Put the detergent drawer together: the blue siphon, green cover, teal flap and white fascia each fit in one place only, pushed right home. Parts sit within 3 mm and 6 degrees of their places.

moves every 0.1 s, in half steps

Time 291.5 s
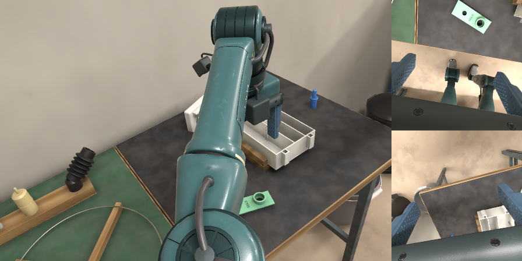C538 R597582364501600501414501449110e663562381 L508598354500600502586499550110e495567283

hold
B504500500
B513500500
B526500500
B538500500
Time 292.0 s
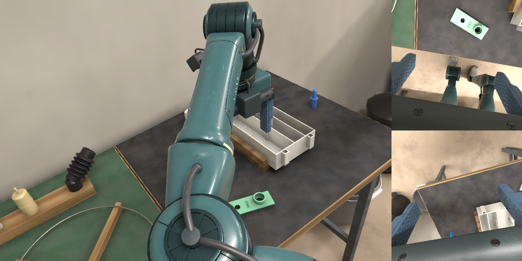C538 R593582371501600501414501449110e660562386 L504598360500600502586499550110e492567288

B548500500
B555500500
B560500500
B563500500
B563500500
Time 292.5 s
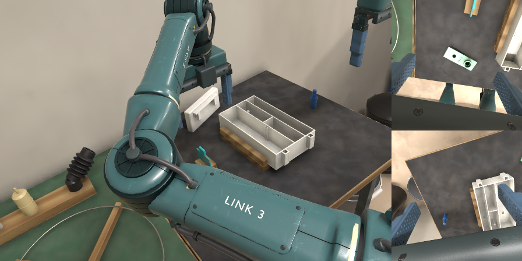C538 R576582398501600501414501449110e645562412 L488598388500600502586499550110e476567314

B559500500
B553500500
B544500500
B533500500
B521500500
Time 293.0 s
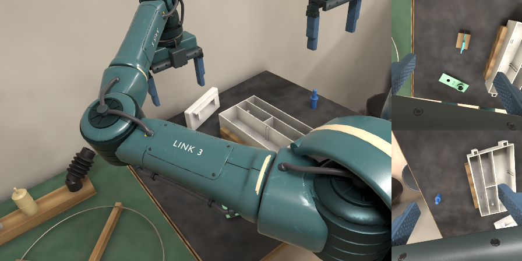C538 R564582420501600501414501449110e631562435 L475598409500600502586499550110e462567338

B509500500
hold
hold
R503500507500506500460 B501500500
R505502515500512500460e514488497
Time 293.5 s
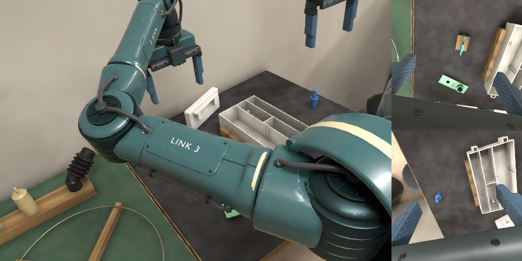C538 R563582421501600501413501451100e630562437 L474598410500600502586499550110e461567339

R506504523500518500460e522480495
R507504526500522500460e525478495
R509506530500528500460e526478493
R510510533500530500462e527480491
R510514533500530500500e526484493
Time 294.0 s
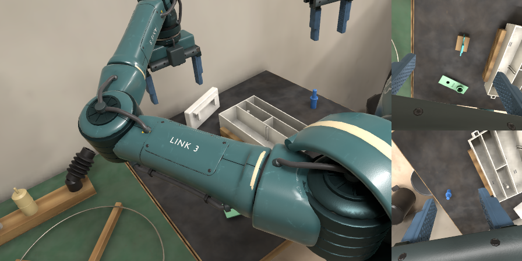C538 R565585430501600500404501473055e636556435 L474598410500600502586499550110e461567340

R510518533500532500500e523486494
R510522533500532500500e522488493
R508522532502530501500
R508524529502530501500
R508528529500532500500
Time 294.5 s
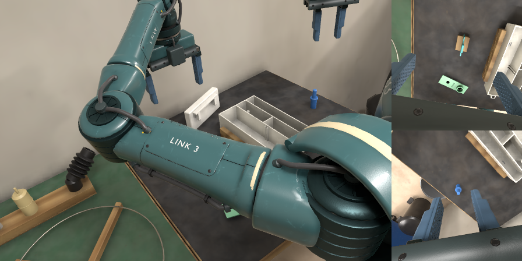C538 R567591438501600500400501503040e641555434 L474598410500600502586499550110e461567340

R508532529500532500500
R506536528500530500500
R506536528500530500500
R506536528500532500500
R507540526500532500500
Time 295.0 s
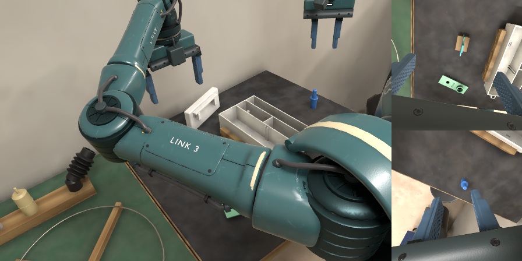C538 R569601447501600499405501533040e643559435 L474598410500600502586499550110e461567340

R505540525502530501500
R505542525502530501500e506510502
R505542522500530500500
R505542522500530500500
R506544523500530500500
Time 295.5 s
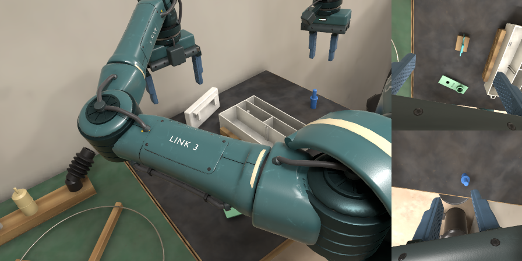C538 R570612454501600499419501558040e645563435 L474598410500600502586499550110e461567340

R505544525500532500500
R504546524500530500500
R502554523502528501500
R503560521502526501500
R504560517500522500500
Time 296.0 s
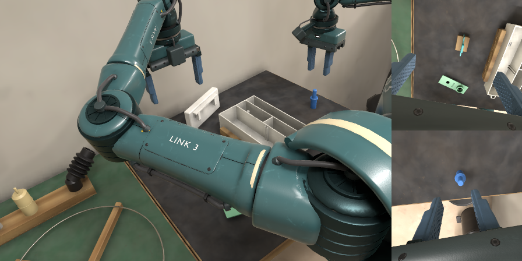C538 R571627461501600499437501578040e645569436 L474598410500600502586499550110e461567340

R503554514500518500500
R501540510500514500500
R501526506500510500500
R501514503
hold
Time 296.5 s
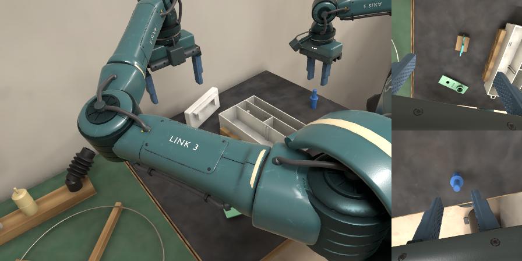C538 R572635463501600499445501584040e644573436 L474598410500600502586499550110e461567340

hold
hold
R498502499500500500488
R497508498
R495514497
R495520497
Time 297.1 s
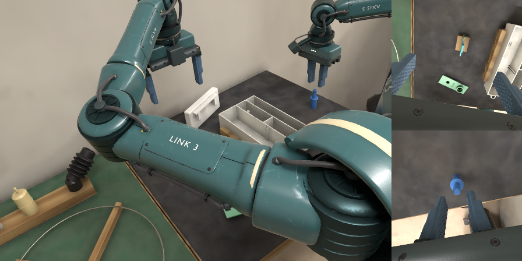C538 R571637462501600499445501584028e643574436 L474598410500600502586499550110e461567340

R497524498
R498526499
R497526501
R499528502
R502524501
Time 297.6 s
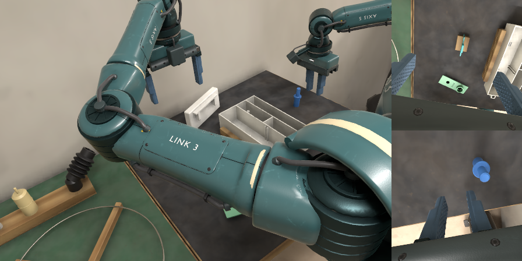C538 R570645462501600499445502584028e642577437 L474598410500600502586499550110e461567340

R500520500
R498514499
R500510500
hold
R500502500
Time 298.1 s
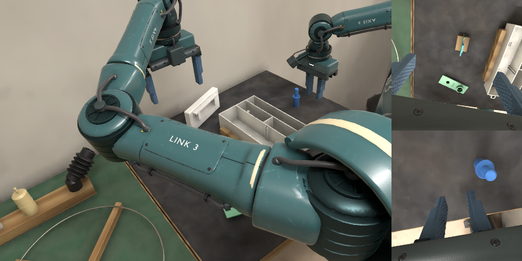C538 R570647462501600499445501584028e641578436 L474598410500600502586499550110e461567340

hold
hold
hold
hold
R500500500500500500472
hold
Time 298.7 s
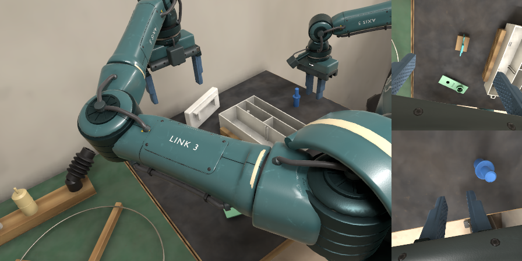C538 R570647462501600499445501584026e641578436 L474598410500600502586499550110e461567340

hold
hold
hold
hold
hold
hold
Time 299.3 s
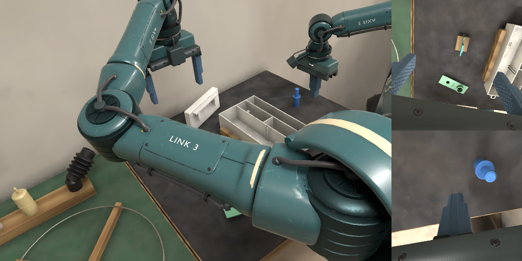C538 R570648462501600499445501584000e641578436 L474598410500600502586499550110e461567340

R498498503500500500536
R496498507
R492498509
R491498511
R490496512
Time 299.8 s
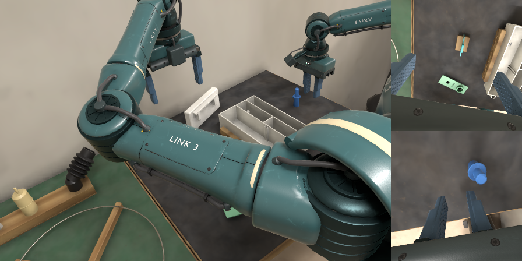C538 R568647465501600499445501584033e639578437 L474598410500600502586499550110e461567340

R490496515
R489496514
R490498512
R490498512
R488500511
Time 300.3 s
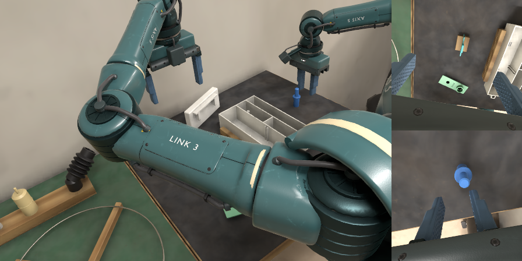C538 R565646468501600499445502584036e635578437 L474598410500600502586499550110e461567340

R486500510
R486500507
R482500502
R482502498
R484502495
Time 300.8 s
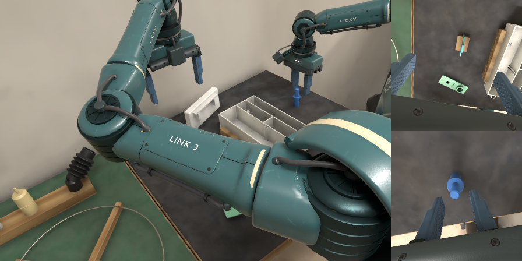C538 R561646469501600499445502584036e631579438 L474598410500600502586499550110e461567340

R487504491
R488504490
R488506492
R492504495
R495502497
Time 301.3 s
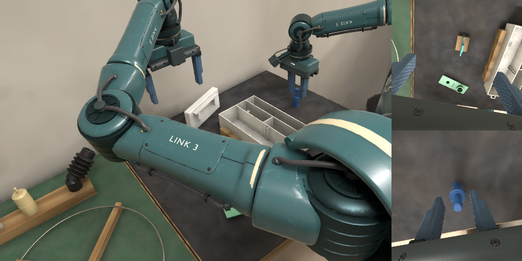C538 R558647467501600499445501584036e628579438 L474598410500600502586499550110e461567340

hold
hold
hold
R499500502500500500464
R496500502
hold
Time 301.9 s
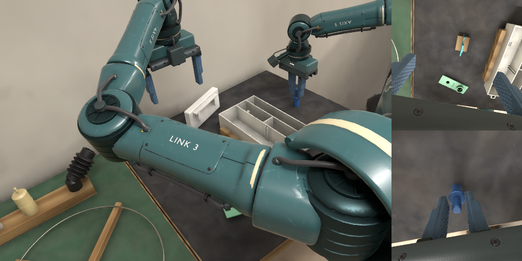C538 R557647467501600499445501584019e628580438 L474598410500600502586499550110e461567340

hold
hold
hold
hold
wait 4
R500488500
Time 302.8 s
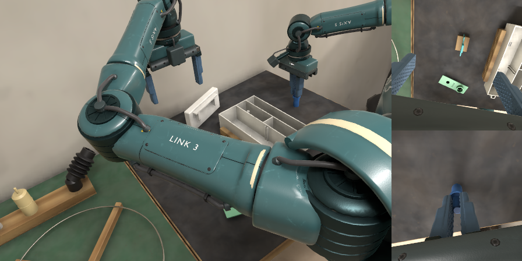C538 R557647467501600499445501584011e627580438 L474598410500600502586499550110e461567340

R500476500
R498462499
R495452497
R485444493
R476438489
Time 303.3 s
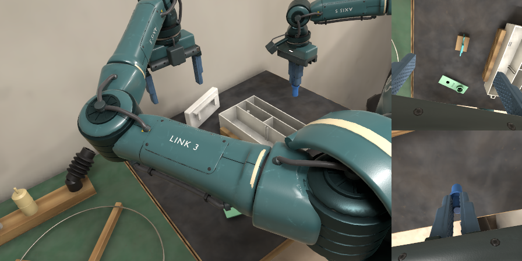C538 R555635466501600499445501584011e628575438 L474598410500600502586499550110e461567340

R465440484
R456448483
R453464481
R452480478
R446492477502500501500
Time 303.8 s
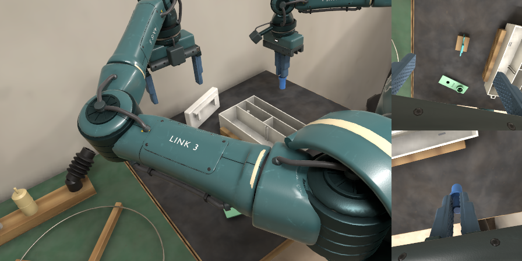C538 R543625461501600499445501584011e618570437 L474598410500600502586499550110e461567340

R441496474
R439496472
R439496472
R439498470
R441502469
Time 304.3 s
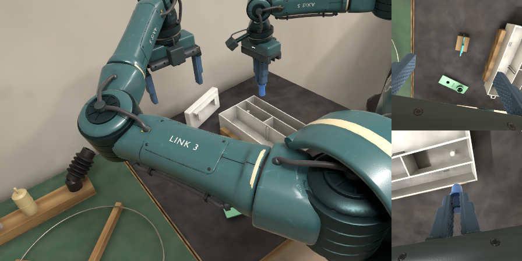C538 R528624454501600499445501584011e603570434 L474598410500600502586499550110e461567340

R450504475
R458506480
R469506485
R479504489
R490502493
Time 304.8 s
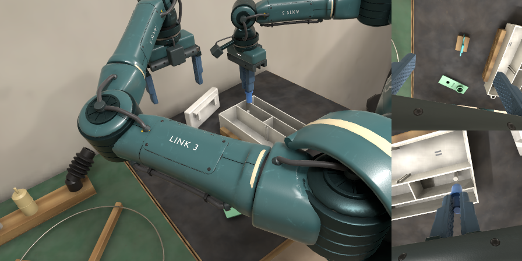C538 R517625448501600500445501584011e593570430 L474598410500600502586499550110e461567340

hold
R500500500
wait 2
R500502500
R498504499
R498508499
R498510499
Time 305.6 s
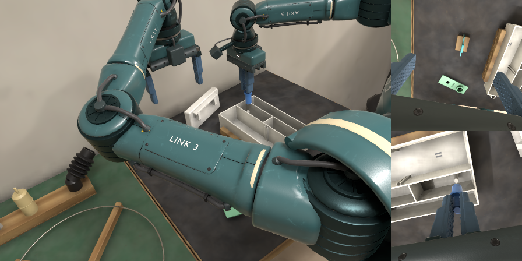C538 R517626448501600500445501584011e592571430 L474598410500600502586499550110e461567340

R498512499
R497514498
R497514498
R498514499
R500512500
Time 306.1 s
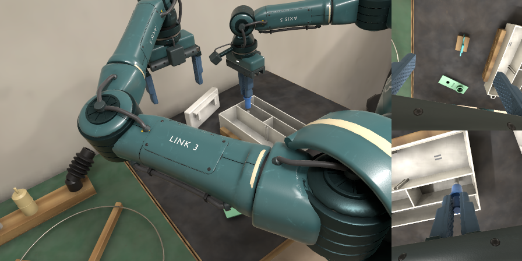C538 R516630448501600500445501584011e592573430 L474598410500600502586499550110e461567340

R500510500
R500508500
R501508498
hold
hold
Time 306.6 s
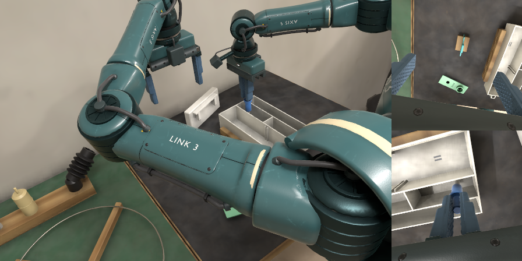C538 R517632448501600500445501584011e592574430 L474598410500600502586499550110e461567340

hold
R500500500
R498502499
R498504499
R500506500
R502506501
R500506500
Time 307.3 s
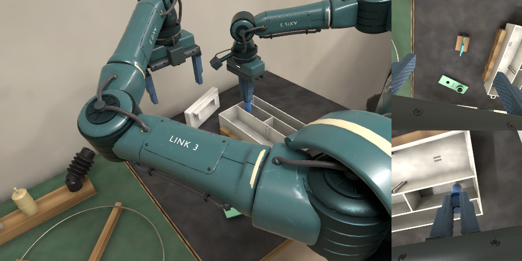C538 R517633447501600500445501584011e592574430 L474598410500600502586499550110e461567340

R500506500
R499508502
R501506503
R500506500
R500508500
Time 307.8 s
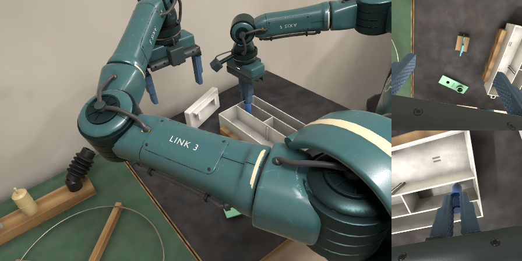C538 R516635448501600499445501584011e592575430 L474598410500600502586499550110e461567340

R500510500
R500510500
R500508500
R500508500
R500510500
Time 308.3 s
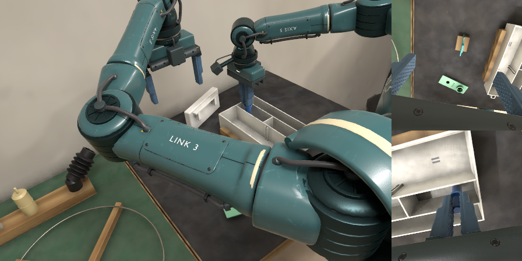C538 R516637448501600500445501584011e591577430 L474598410500600502586499550110e461567340

R500510500
R500508500
R500508500
R500510500
R500510500
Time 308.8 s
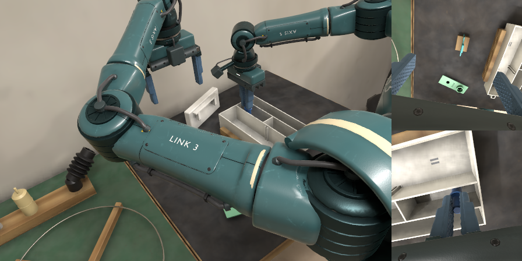C538 R516640448501600500445501584011e591578429 L474598410500600502586499550110e461567340

R500506500
R500504500
R500506500
R500506500
R501506498
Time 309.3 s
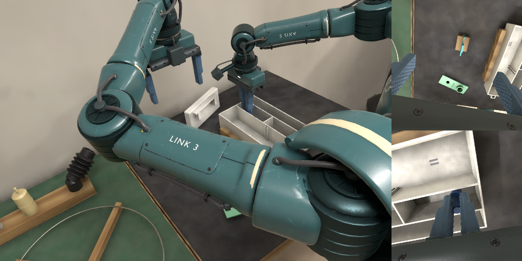C538 R516641448501600500445501584011e591579429 L474598410500600502586499550110e461567340

R501506498
R502508501
R502510501
R502512501
R500500500
hold
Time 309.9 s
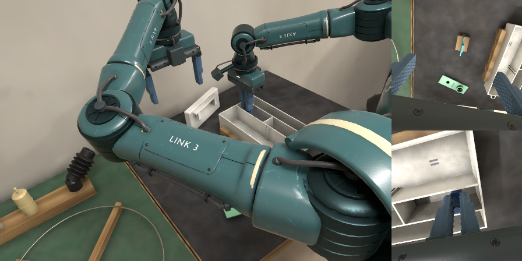C538 R516641448501600500445501584011e591579429 L474598410500600502586499550110e461567340

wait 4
R503504499
R503510499
R503514499
R501516498
R501518498
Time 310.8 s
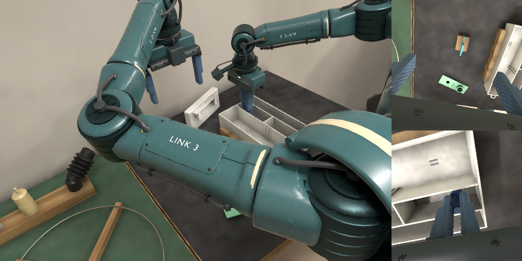C538 R516641448500600500445500584011e591579429 L474598410500600502586499550110e461567340

hold
hold
R503516499
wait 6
R500508500
R503514499
hold
hold
hold
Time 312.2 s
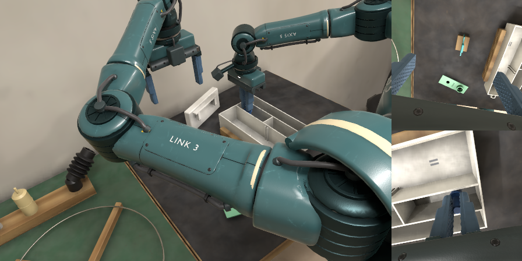C538 R516641448500600500445500584011e591579429 L474598410500600502586499550110e461567340

hold
hold
hold
hold
hold
R501510498
R503508499
R503506499
hold
hold
hold
hold
hold
hold
hold
R503502499
R502500501
hold
R500496500
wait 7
R501498498501500498514
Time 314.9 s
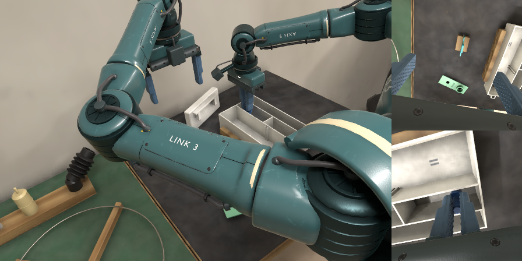C538 R516641448501600499445501584012e591579429 L474598410500600502586499550110e461567340

R501500498
R501504498
hold
hold
hold
